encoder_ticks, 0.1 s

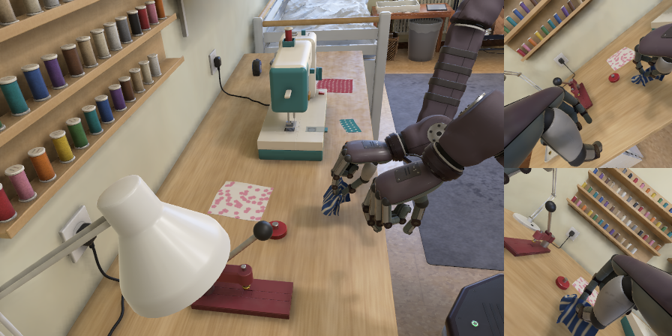R joints -18 47 0 117 -159 52 149, 668 63 99, 52 4 -85, 84 15 52, 0, tips 15 26 140, 17 41 141, 7 38 65, -9 37 57, -23 35 52. L joints -38 14 -54 128 -134 -4 117, 568 259 166, 0 0 -100, -100 0 0, 20, tips 15 -16 140, 15 -67 140, 6 -35 80, -9 -32 70, -22 -32 62. Torso joints 461. Camera 677 841 674, 20 -81 -55, -98 -19 -8
1848,2587,2047,3377,244,2641,3745,0,15,26,140,17,41,141,7,38,65,-9,37,57,-23,35,52,1621,2202,1435,3507,521,2005,3378,20,15,-16,140,15,-67,140,6,-35,80,-9,-32,70,-22,-32,62,461

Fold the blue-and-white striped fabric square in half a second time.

1900,2580,2085,3372,196,2611,3732,0,16,36,138,18,32,136,7,38,65,-9,37,57,-23,35,52,1619,2202,1432,3507,521,2004,3378,20,15,-16,140,15,-67,140,6,-35,80,-9,-33,70,-22,-32,62,461
